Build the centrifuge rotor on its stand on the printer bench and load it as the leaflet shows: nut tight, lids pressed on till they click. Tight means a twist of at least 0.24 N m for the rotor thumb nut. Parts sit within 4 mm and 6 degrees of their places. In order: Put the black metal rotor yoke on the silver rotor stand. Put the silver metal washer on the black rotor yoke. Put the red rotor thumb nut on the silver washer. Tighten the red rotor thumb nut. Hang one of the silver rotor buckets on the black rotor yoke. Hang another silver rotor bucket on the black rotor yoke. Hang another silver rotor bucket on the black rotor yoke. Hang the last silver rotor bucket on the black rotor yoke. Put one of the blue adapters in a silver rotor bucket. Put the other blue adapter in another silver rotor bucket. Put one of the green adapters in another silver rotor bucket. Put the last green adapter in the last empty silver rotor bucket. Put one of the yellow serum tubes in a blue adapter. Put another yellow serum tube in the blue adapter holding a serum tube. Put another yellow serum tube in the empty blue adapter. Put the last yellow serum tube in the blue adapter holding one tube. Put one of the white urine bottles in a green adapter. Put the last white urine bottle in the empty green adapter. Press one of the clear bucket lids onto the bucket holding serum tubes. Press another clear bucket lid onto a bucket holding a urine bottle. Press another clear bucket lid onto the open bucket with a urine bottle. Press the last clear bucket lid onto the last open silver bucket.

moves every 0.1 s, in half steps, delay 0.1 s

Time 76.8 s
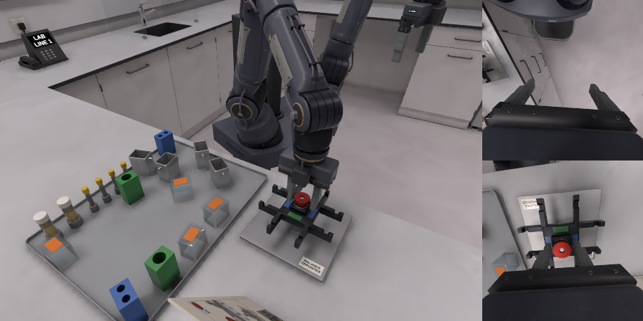C539 R530618360500600499592500461045e508518423 L610563442500600500580500560110e603515519

R499498503500394500500
R499498503500396500500e483502491
R499498503500398500500
R501498502500398500500
R499500503500396500500
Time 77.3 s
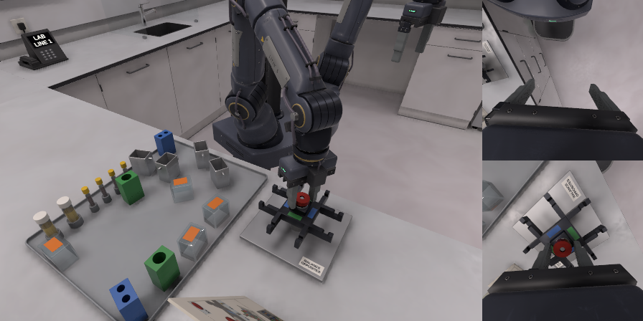C539 R531618360501600500583500556045e502518421 L610563441500600500580500560110e603515519

R498498501500398500500
R499498503500398500500
R499498503500398500500
R499498503500396500500
R500498500500396500500
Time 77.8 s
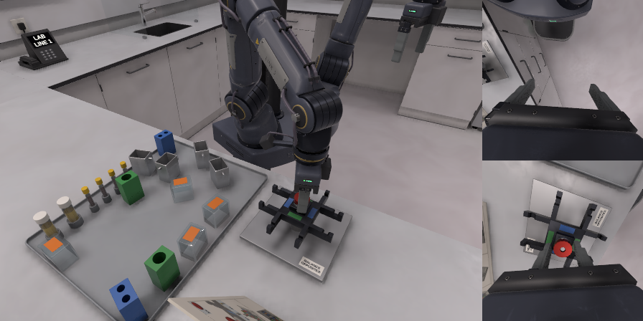C539 R531618360500600501510499599045e498519419 L610563441500600500580500560110e603515519

R499498503500396500500
R499498503500394500500
R499498503500420500500
R498500501500462500500
hold
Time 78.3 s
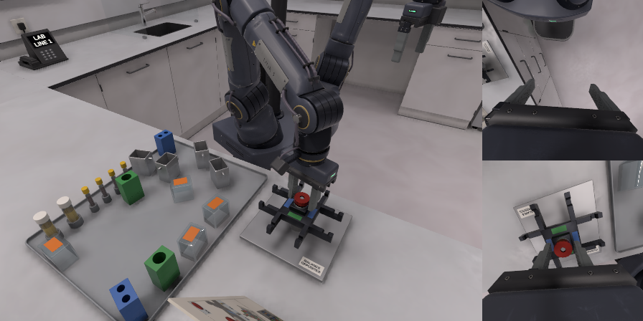C539 R531618360500600501427499568045e495520417 L610563441500600500580500560110e603515519

R501498502
R501498502497502499495
hold
R499498503500500500495
hold
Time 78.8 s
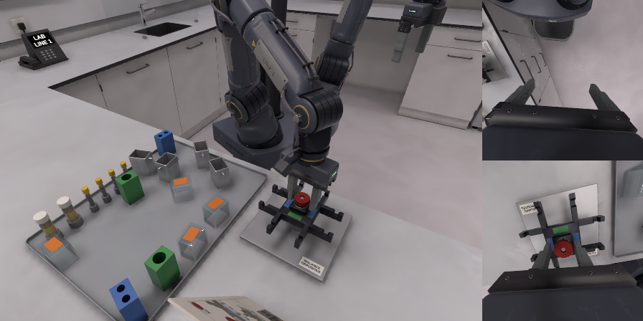C539 R531618360500600500424500565045e494520417 L610563441500600500580500560110e603515519

R499498503500500500495
hold
R499500503500500500495
hold
hold
R500498500500500500495
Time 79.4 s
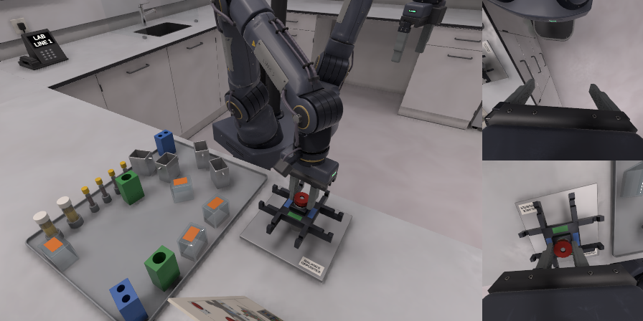C539 R531618360500600501424499565035e495520417 L610563441500600500580500560110e603515519

hold
R500498500499500498495
R500498500499524498500
R500498500500566500495e515496506
R500498500498594501504
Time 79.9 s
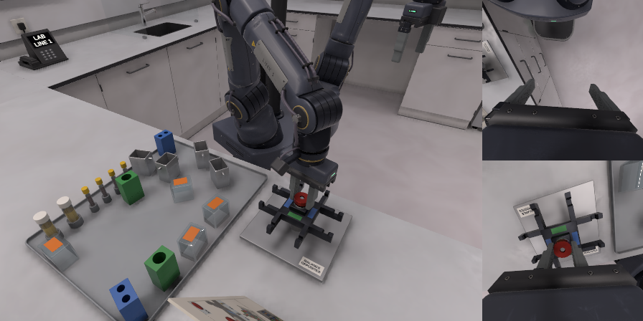C539 R530618360500600501441499581033e496519418 L610563441500600500580500560110e603515519

R500498500498602501500
R500498500500608500500
R501498502500608500500
R501496502500606500500
R500496500500606500500
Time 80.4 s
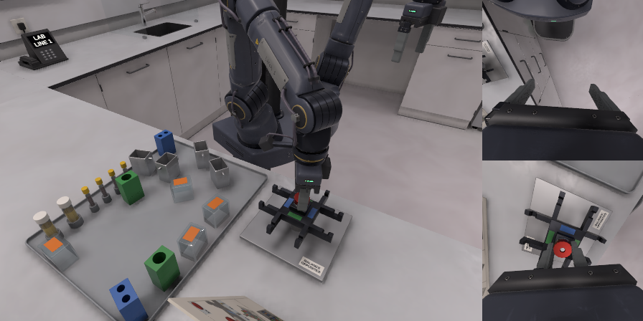C539 R530618360500600501525499597033e498519419 L610563441500600500580500560110e603515519

R500496500500604500500
R501496502500606500500e525498509
R501496502500606500500
R501496502500606500500
R501496502500604500500
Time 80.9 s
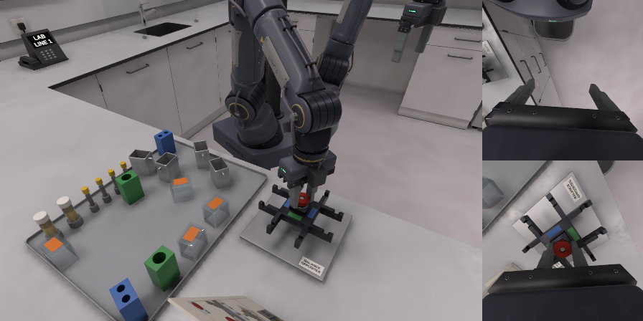C539 R530618360501600500597499524033e504518422 L610563441500600500580500560110e603515519

R501496502500606500500
R501496502500606500500
R501496502500604500500
R501496502500604500500e543502511
R503496501500606500500
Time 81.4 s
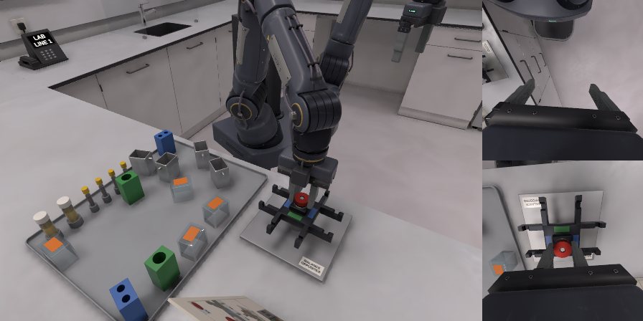C539 R530618360500600499573499432033e512518424 L610563441500600500580500560110e603515519

R503496501500604500500
R503496501500606500500
R503496501500606500500
R503496501500602500500
R503496501500606500500
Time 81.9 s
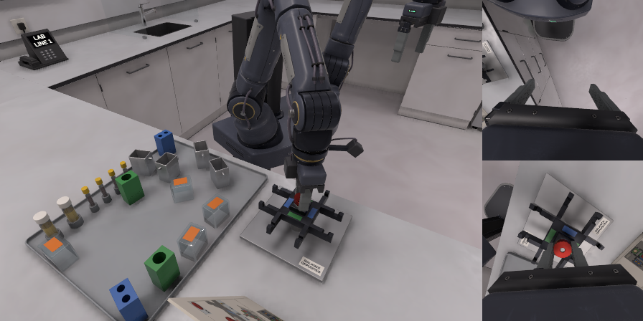C539 R530618360500600499493499400033e522519427 L610563441500600500580500560110e603515519

R502496499500604500500
R502496499500604500500
R502496499500604500500
R502496499500604500500
R502496499500604500500
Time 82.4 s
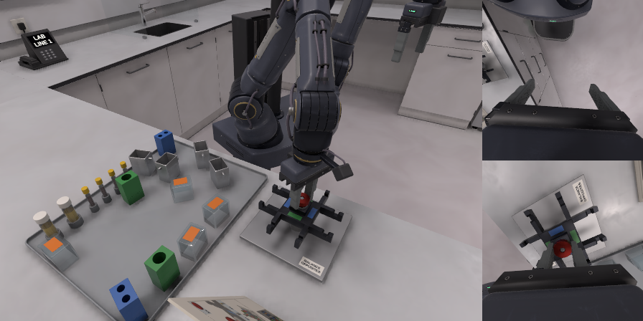C539 R530618360500600500413500450033e537524430 L610563442500600500580500560110e603515519

R502496499500584500500e560536506
R502496499500540500500
hold
hold
hold
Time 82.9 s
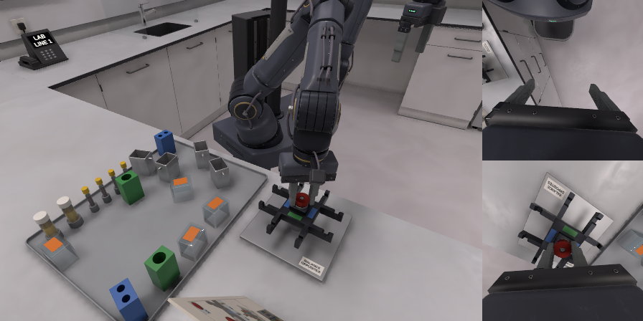C539 R530618360500600500400500496033e547530430 L610563442500600500580500560110e603515519

R502496499500498500514
R502496499500498500512
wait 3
R497498504500500500500
R496498505500478500500
R497500502500436500500
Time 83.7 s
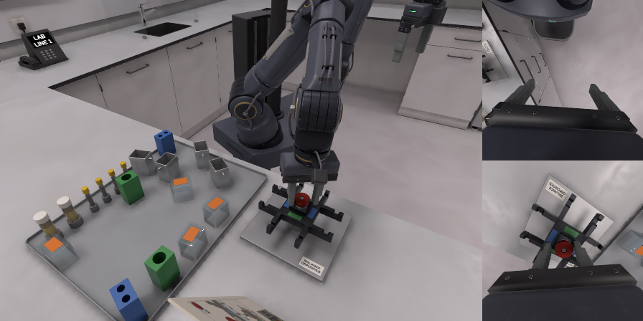C539 R531618360500600500400500496045e547530431 L610563441500600500580500560110e603515519

R498500501500404500500
R498498501500396500500
R498498501500396500500
R498498501500396500500
R499498503500396500500
